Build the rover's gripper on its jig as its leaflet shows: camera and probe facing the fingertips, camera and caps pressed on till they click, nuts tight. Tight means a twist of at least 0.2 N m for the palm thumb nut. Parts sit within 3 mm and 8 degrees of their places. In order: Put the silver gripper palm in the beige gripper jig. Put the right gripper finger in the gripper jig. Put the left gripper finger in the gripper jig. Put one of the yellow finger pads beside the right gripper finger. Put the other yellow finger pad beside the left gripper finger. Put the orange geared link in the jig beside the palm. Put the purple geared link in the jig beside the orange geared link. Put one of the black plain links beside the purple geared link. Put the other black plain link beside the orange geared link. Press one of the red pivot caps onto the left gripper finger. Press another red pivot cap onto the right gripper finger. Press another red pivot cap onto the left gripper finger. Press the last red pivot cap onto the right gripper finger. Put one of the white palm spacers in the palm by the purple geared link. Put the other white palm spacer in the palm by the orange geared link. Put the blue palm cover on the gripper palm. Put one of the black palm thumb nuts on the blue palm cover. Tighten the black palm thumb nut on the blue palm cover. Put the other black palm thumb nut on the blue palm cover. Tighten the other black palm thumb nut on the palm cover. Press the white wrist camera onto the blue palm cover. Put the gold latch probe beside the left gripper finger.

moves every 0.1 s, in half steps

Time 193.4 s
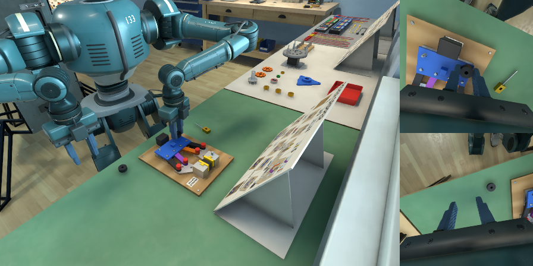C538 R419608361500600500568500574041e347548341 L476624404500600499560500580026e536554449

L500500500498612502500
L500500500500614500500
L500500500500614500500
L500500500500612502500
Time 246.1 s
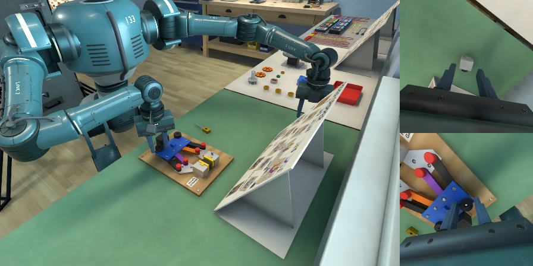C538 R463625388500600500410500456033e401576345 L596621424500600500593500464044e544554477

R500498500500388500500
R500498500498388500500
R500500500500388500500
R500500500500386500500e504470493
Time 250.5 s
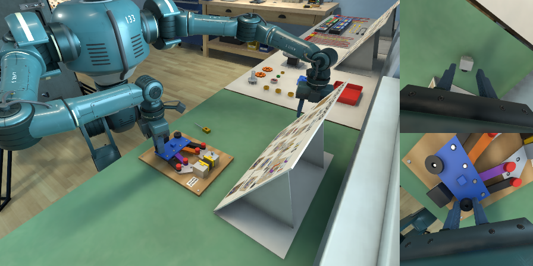C538 R463626388500600499541500409026e403566343 L596621424500600500593500464044e544553477

R500500500500606500500
R500500500500496500500
hold
hold
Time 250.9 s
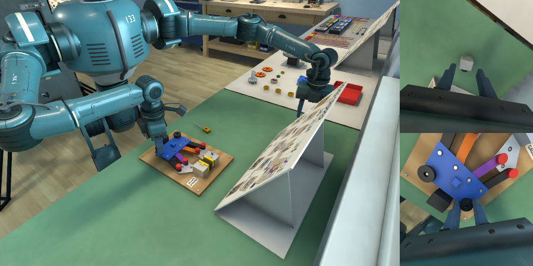C538 R463625388500600499533500405026e403567343 L596621424500600500593500464044e544553477

hold
hold
R497500503500510500500
R495500503502524500500
R498500502500530500500
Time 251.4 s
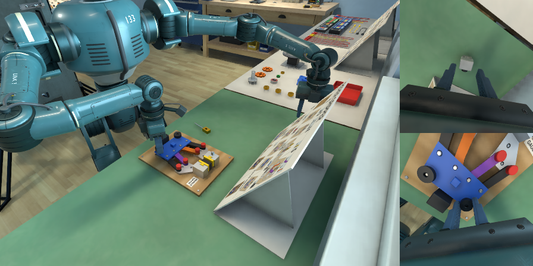C538 R463626388500600500525500403026e403567343 L596621424500600500593500464044e544553477

R498500502500532500500
R500500502500532500500
R500498502500530500500
R500498502500520500500
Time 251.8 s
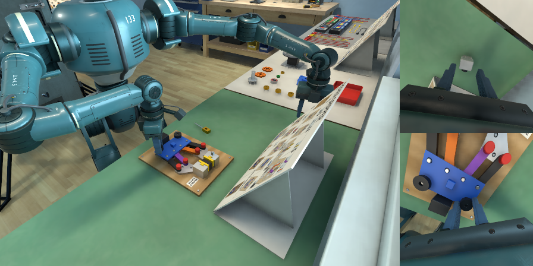C538 R462626388500600500503500400025e403568343 L596621424500600500593500464044e544553477

hold
hold
R500498500502512500500
R502498500502522500500
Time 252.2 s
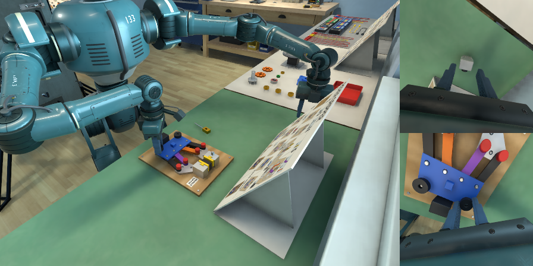C538 R462625388500600500498500400025e403569343 L596621424500600500593500464044e544553477

R502498500500524500500
R502498500500522500500
R500498500500516500500
hold
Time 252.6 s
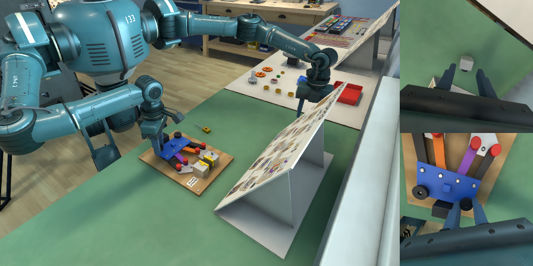C538 R462625388499600500484500401025e403569343 L596621424500600500593500464044e544553477

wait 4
R500496500
hold
hold
R500496500500512500500
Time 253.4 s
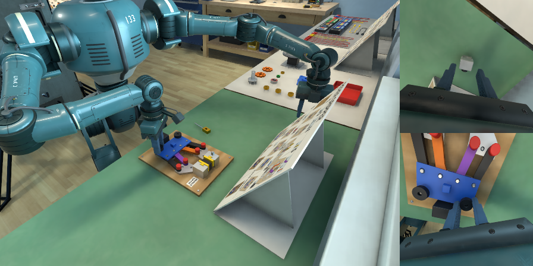C538 R463625388499600500483500402025e403569343 L596621424500600500593500464044e544553477

R502496498500520498500
R502496498500524498500
R502496498500524500500
R500496498500516500500
